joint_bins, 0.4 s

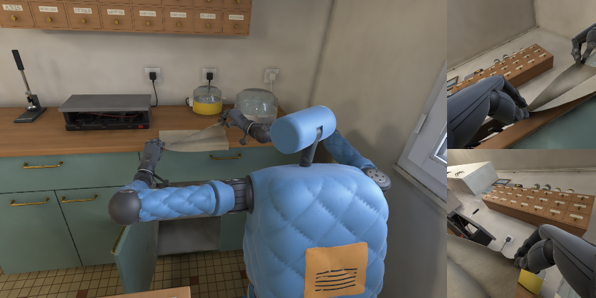R joints 123 1 -87 103 3 -63 93, 609 223 968, 67 55 -50, 39 31 87, 0, tips 16 39 124, 24 50 125, 6 49 125, -13 48 121. L joints 78 115 -83 119 79 56 11, 538 494 891, 94 -26 -20, -20 5 -98, 0, tips 16 -38 125, 24 -51 125, 6 -50 125, -13 -47 121. Torso joints 72. Camera -451 408 1462, 84 -16 -51, -16 -99 5

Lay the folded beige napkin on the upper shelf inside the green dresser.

111 128 112 163 78 85 142 0 128 128 128 128 128 128 128 128 128 128 128 128 128 128 128 128 128 128 128 0 128 128 128 128 128 128 128 128 128 128 128 128 128
